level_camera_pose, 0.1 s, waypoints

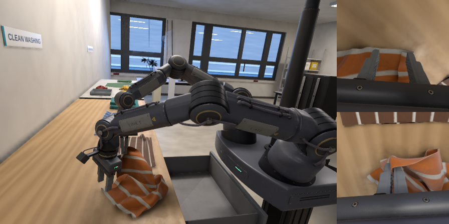R -165 402 739, 3 99 -13, 98 0 21, 2. L -196 441 570, -13 99 8, -72 -15 68, 44. Base. Camera 1318, 2 28 96, 100 -7 0
R459600435503599487598500521002 L451610393487599508428485568044 B500500500

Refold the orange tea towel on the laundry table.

R459600435503599487598500519000 L450611396487599508427485567049
